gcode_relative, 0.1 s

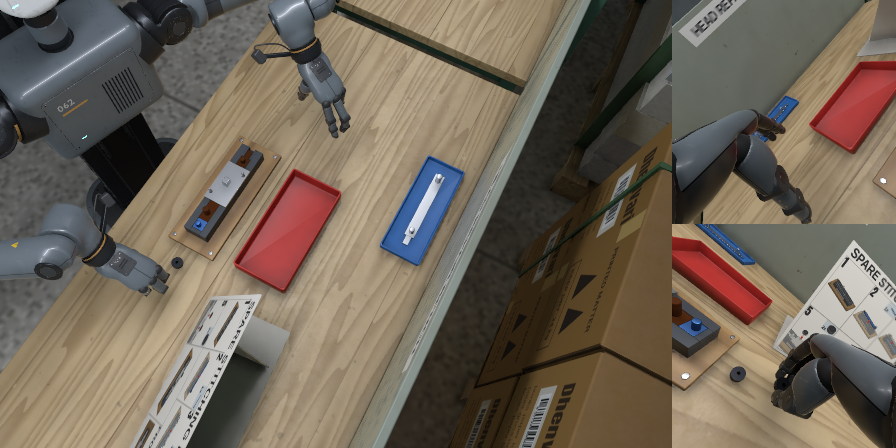R 473 -165 69, 0 0 -100, 95 31 0, 15, tips 17 29 123, 25 61 125, 6 61 124, -14 43 56. L 459 329 160, 0 0 -100, -100 0 0, 96, tips 17 13 122, 29 -106 123, 6 -107 125, -13 -40 67. Base. Camera 932 -127 1140, -25 28 -93, 69 72 3

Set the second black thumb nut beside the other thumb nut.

T1 G91 G1 X0.4 Y0.2 Z-15.2 A0.0 B0.0 C0.0 S0.3
